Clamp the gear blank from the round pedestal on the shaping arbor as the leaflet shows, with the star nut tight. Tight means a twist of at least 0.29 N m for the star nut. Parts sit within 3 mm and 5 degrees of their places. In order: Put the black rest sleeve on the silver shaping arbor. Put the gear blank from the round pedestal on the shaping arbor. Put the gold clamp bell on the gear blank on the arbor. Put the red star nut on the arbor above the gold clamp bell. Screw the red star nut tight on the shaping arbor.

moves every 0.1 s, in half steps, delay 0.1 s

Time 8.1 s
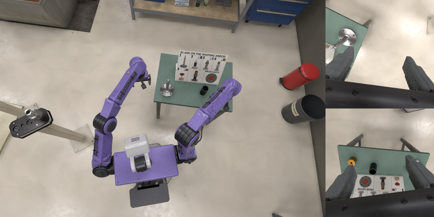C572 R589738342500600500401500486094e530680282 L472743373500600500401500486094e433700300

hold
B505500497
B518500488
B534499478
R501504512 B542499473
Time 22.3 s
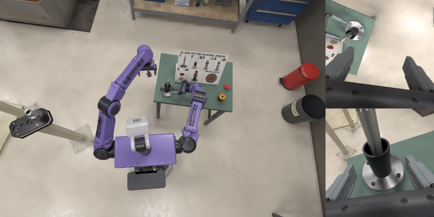C572 R536832410416546529533500594094e565739347 L480743392500600500400500494094e436701322

R579498482e535500487
R557498486500504500500
R533498491
hold
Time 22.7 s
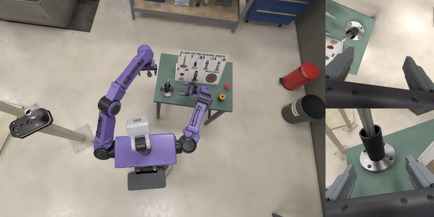C572 R548832407417546532536500593094e570739345 L481743392500600500400500494094e436700322

hold
hold
hold
hold
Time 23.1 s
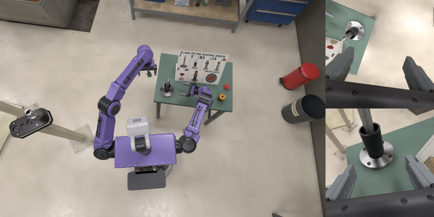C572 R550832406417546532536500593094e571739345 L481743392500600500400500494094e436700322

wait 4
R500500500 L496502501
L479512513500500503500
L448530531502500509500
L403556554502500516500
L350584573499502526500
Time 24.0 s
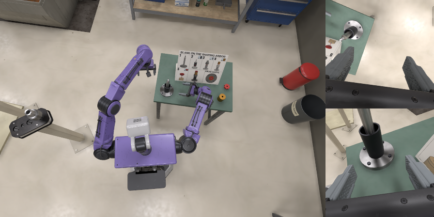C572 R550832406417546532536500593094e571739345 L477745395498600500400498494094e434701324

L296612583495506534500e457536539
R498500501 L242638581490510544500e448544543
L190660564482514553500e437554546
L144672533471520561500e426564547
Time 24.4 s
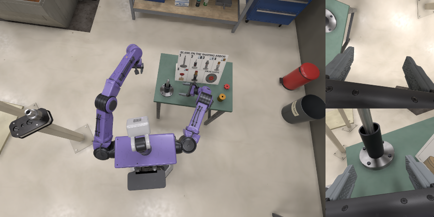C572 R550832407417546532536500593094e571739345 L445763407479598498402479497094e426708331

L108672490457526566500e420570546
L085662442442532570500e418576540
L080642394427536569500e415580533
L089610350410538564500e415584526
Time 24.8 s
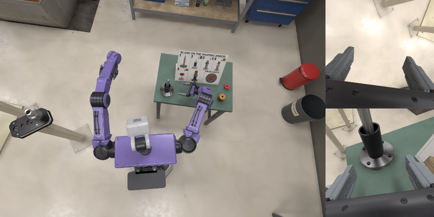C572 R550832407417546532536500593094e571739345 L385790407446582481416449519094e413720338

L115574317397538559500e419584518
L149536296387536548500e423582510
L193504291385530540500e430576502
L243476302388524530500e439568498
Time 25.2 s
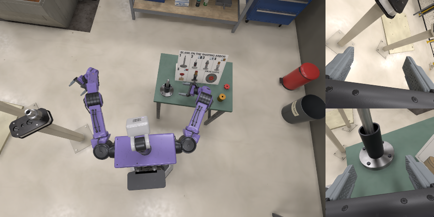C572 R550832407417546532536500593094e571739345 L325802380421545459440450562094e400733340

L290458322397518521500e449558495
L338452351409512515500e458550494
L382454383427508509500e466538495
L422464421448504506500
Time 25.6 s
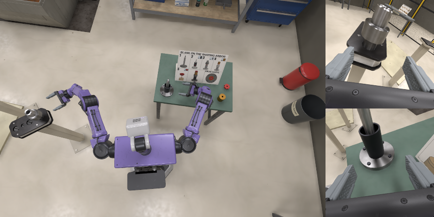C572 R550832407417546532536500593094e571739345 L291797352413511452451486586094e393741339

L457476455
hold
hold
L499498498498500501500
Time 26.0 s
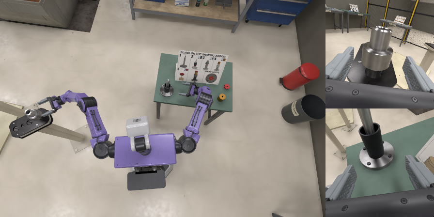C572 R550832407417546532536500593094e571739345 L284793345412501452452500588094e391743338

hold
hold
L492514493
L482528486
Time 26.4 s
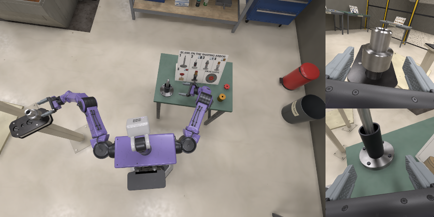C572 R550832407417546532536500593094e571739345 L284793344412500452452500588094e391743338

L468546476
L457558472
L448562469
L446562470
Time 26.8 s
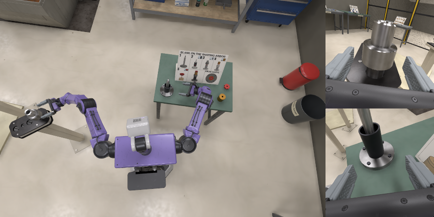C572 R550832407417546532536500593094e571739345 L279800341412500452452500588094e386751336

L449552471
L454542474
L462528478
L471518484
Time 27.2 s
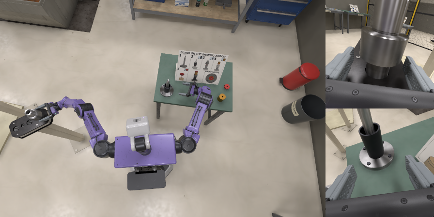C572 R550832407417546532536500593094e571739345 L271808337413500452452500587094e379760331

L483510490
hold
hold
hold
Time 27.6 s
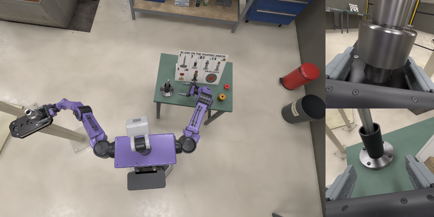C572 R550832407417546532536500593094e571739345 L268810335412500452452500588094e377762330

hold
L499500498500500500460
L499500498500500500460
L500500500500500500460
L500500500500500500460
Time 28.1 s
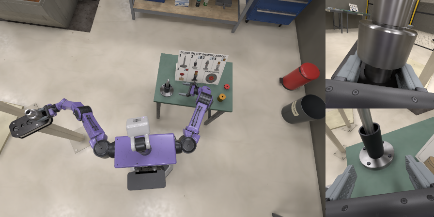C572 R550832407417546532536500593094e571739345 L268810335412500452452500588047e377762330

L502500499500500500490
L502500499500500500490
L502490499500500500490
L502474499
L502448499
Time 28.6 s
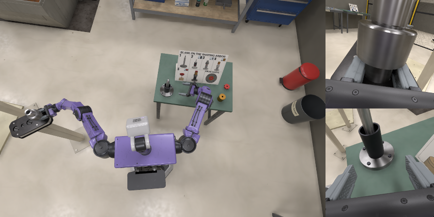C572 R550832407417546532536500593094e571739345 L268810335412500452452500588048e378762330

L500416500
L506384495498498504500
L519360489499494506500
L542362466499484508500
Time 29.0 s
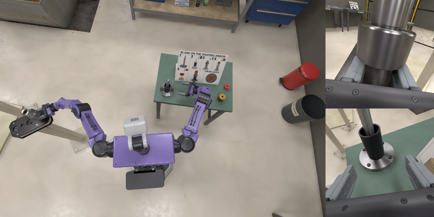C572 R548831407418547532536500593094e571739345 L267802335413503452452501587048e380750333

L575382437498472507500
L603414410498462504500e548406512
L617438396498458504500e548424512
L619454395497458502500e546438508
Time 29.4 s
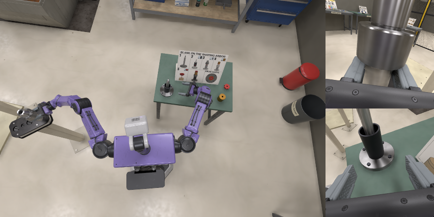C572 R549832407417547532536500593094e571739345 L277788326420502439439500580048e387735335

L613460404497462502500e542450506
L598460421495470504500e538458504
L578462440495478504500e528466501
L555466460497486502500
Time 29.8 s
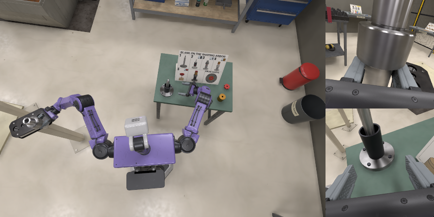C572 R549831407417547532536500593094e571739345 L294784311434502425425500566048e394728336

L532472476497492502500
hold
L509482496
hold
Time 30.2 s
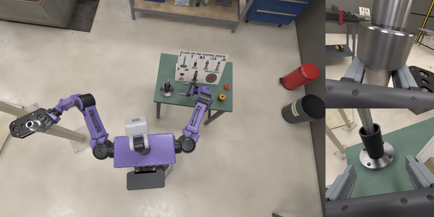C572 R549831407417547532536500593094e571739345 L298782308438502422422500562048e395726336

hold
hold
hold
L508482497495500504500
L510480497
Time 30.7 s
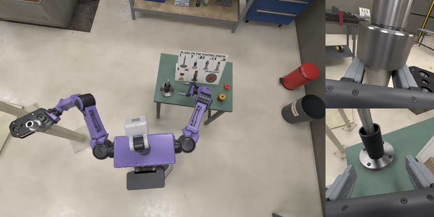C572 R549832407417547532536500593094e571739345 L298782308438501422422500562048e395726336

L512478496
L515478497498500504500
L514478495
hold
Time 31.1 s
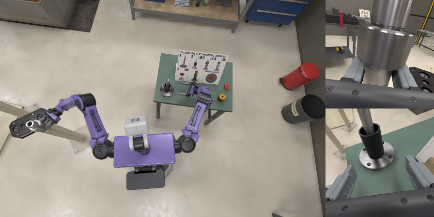C572 R549832407418547532536500593094e571739345 L299782308438500422422500562048e396726336

hold
hold
hold
B496500495
B488500484
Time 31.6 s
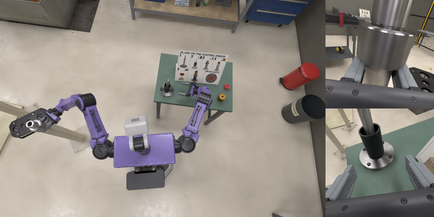C572 R550832406418547532537500593094e571739344 L299782308437500422422500563048e397725336

B476501470
R511498492 L514480495 B464501459
R515496489 L514478492 B454502451
L512480489 B447502442
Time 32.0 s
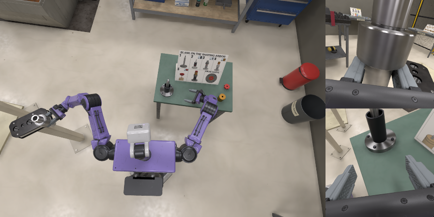C572 R568832383422547542548500588094e581739318 L307781318428500431431500572048e407726332

B443503433
B441503428
L507486500 B441503427
R506502495 B443503430
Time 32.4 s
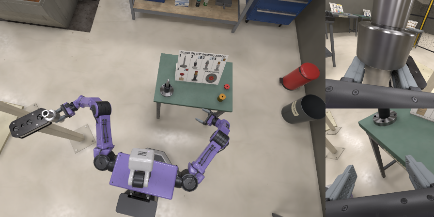C572 R591832337433547558565500576094e591739272 L322781328415500447447500585048e423726322

B448502436
R504500495 B456502445
B466501457
R502504503 L503488500 B477500470
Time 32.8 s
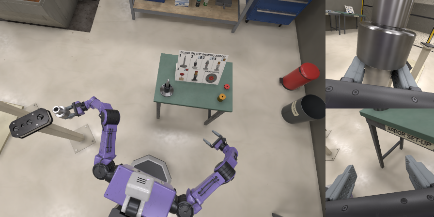C572 R602831297444546568577499564094e591739234 L336781334407500463463500593048e434726311

L503488500 B488500486
R502504506 L500488497 B500500492
B511500488
B522499478
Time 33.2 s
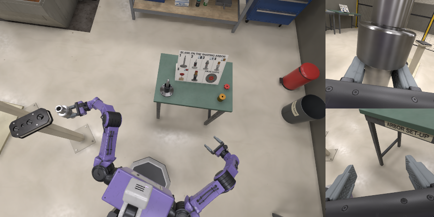C572 R603831293446547570579499562094e591739230 L338782336406501465465500594048e436726311

R509506498 L514482502 B531499466
R512508496 B540498458
B548497451
L514482499 B555497446
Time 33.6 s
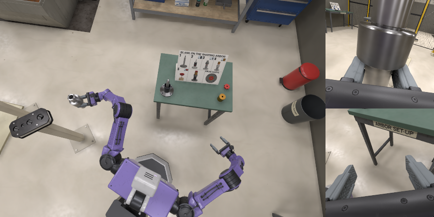C572 R621831292454547575585500552094e602739230 L362781364403501475475500597048e457725328

R508502494 L510484497 B561496443
B566496439
R507502492 L509484496 B569495436
B571495435
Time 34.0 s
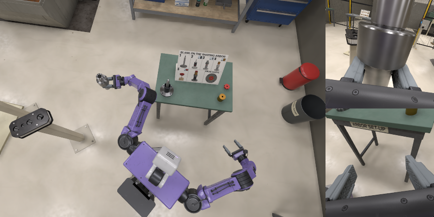C572 R650831286468547582593500537094e619739228 L408782404400500493493500600048e495726351

B571495435
L506480488500500503500 B570495437
L502482489 B567496439
B563496443
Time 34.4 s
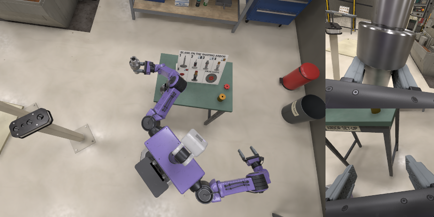C572 R680832275484547587598500518094e638739224 L465782437401500513513501599048e539725368

B558496447
B552497453
B544498462
R498498494 L493482488 B535498470
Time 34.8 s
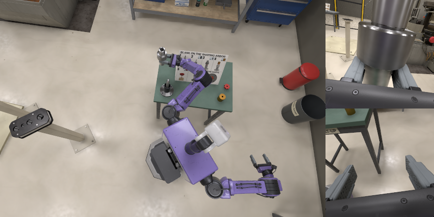C572 R700832263496547588600500504094e652739218 L511782454404500526526501596048e574726375

L489484488 B525499477
L489482488 B515499487
R495496496 L485484489
hold
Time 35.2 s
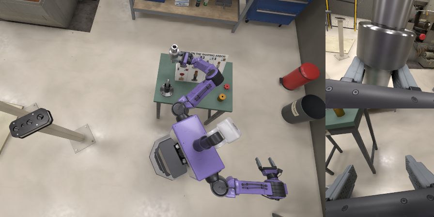C572 R707832259500547588600500500094e656739217 L526782457405500531531501595048e586725377

hold
L498482491
hold
R504504492
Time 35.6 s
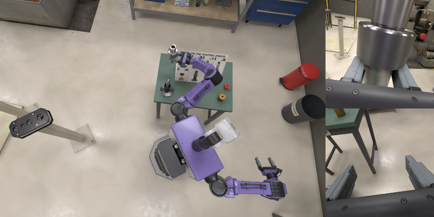C572 R706831259501547588600500499094e656739217 L524782457405501531531501595048e585725377

hold
hold
hold
hold
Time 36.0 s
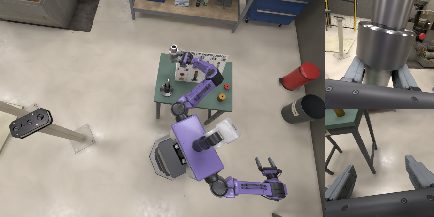C572 R706832259501547588600500499094e656739216 L525781457405501531531501595048e586725376

hold
L502484489
L497482472502496503500
L491480450502492503500
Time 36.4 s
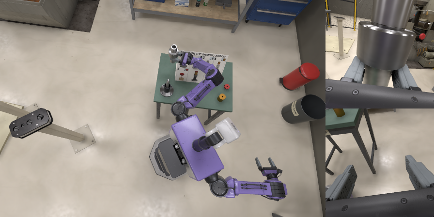C572 R706832259501547588600500499094e656739216 L525782457405501531531501595048e586725376

L484478417502486503500
L480474388501478502500
L477468368502470503500
L476464359502464503500
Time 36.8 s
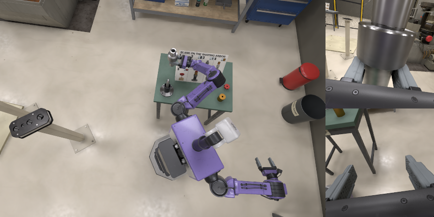C572 R706832259501547588600500499094e656739216 L522780443402501521521500598048e588721371

L473460359502462503500e503460460
L473460361501460502500e498460464
L475466375501462502500
L478474392500466503500
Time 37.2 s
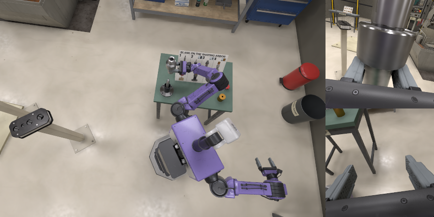C572 R706832258501547589600500499094e656739216 L518776423400501500500499600048e589715365

L484486420500472503500
L491498447498480504500
L496500471
L498498484498494504500
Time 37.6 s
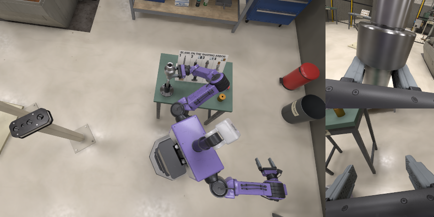C572 R706832258501547589600500499094e656739216 L516776413401501488488499599048e589715364

hold
hold
hold
hold
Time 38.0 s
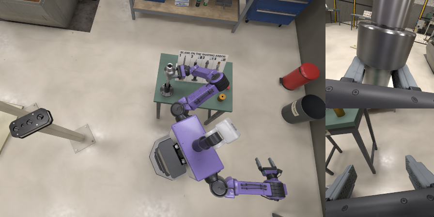C572 R706832258501547589600500499094e656739216 L516777413401500487487500599048e589716364

hold
hold
L501490494
L501490494
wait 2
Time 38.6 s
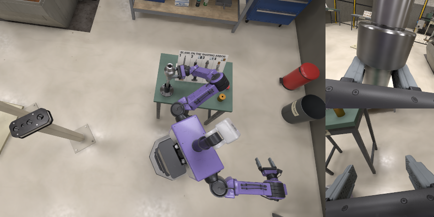C572 R706832258501547589600500499094e656739216 L516777413401500487487500599048e589716364

hold
L499500496499500506500
L498516497499500508500
L498532497499500508500
L499542496
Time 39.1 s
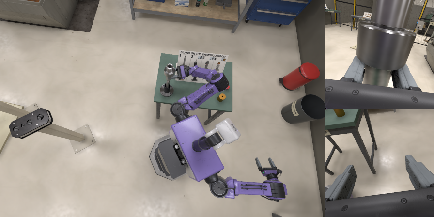C572 R706832258501547589600500499094e656739216 L516781413401498487487500599048e590720366

L501546494
L500546493
L498546491
L500548493
